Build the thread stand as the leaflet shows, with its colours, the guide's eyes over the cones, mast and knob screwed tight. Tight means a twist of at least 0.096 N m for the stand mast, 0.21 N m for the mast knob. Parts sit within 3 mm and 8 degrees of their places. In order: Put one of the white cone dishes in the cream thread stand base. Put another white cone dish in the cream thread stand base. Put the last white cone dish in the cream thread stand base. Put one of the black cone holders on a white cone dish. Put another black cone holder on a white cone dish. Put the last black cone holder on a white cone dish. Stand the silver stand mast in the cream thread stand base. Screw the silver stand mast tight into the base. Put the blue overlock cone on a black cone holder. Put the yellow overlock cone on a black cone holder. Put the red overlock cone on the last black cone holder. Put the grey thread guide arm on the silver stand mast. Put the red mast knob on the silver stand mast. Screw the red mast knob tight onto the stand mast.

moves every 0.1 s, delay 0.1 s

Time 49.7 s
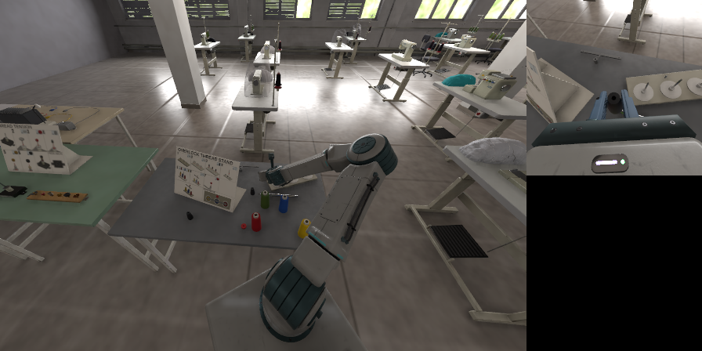C544 R503661425479564574596500527025e570568340 E473544

R551509528500510500500
R550512527500510499500
R549514526500509499500
R548517525501508500500
R545520524501507500500
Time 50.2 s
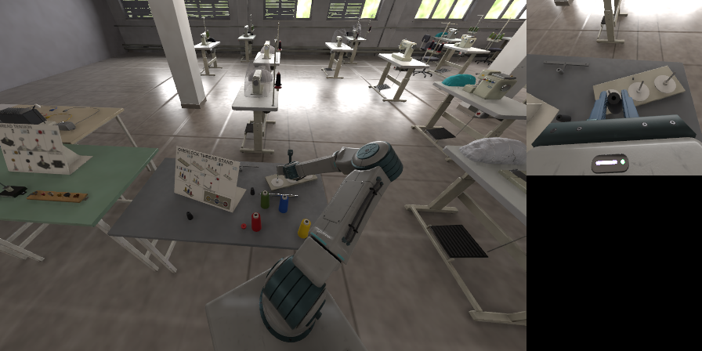C544 R530667439493565576600500510025e574573340 E473544

R537522520500506500500
R526522514500504500500
R514518507
R506512503500501500500
R501506501
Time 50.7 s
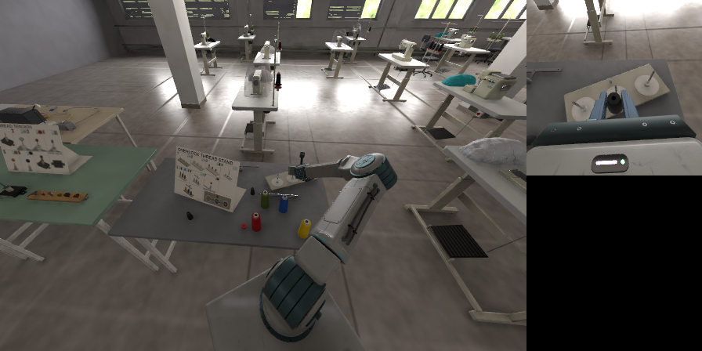C544 R547678448499564577600500501025e578584342 E473544

hold
hold
hold
R499500504
R499500510
